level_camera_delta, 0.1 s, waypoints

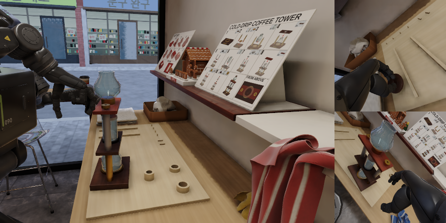R -274 186 638, 0 100 0, 83 0 56, 65, tips 15 7 125, 23 87 126, 7 87 125, -10 40 66, -21 39 59. L -372 450 1364, 0 100 0, -94 0 -33, 11, tips 16 -31 124, 24 -55 125, 6 -59 126, -10 -40 61, -21 -39 55. Base. Camera 1281, 1 27 96, 100 -2 0

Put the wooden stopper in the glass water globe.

R500500500500500500501t500500500i500500500m500500500r500500500l499500500 L553432443500500500489t500486496i499505498m500509495r500499496l500499497 B500500500
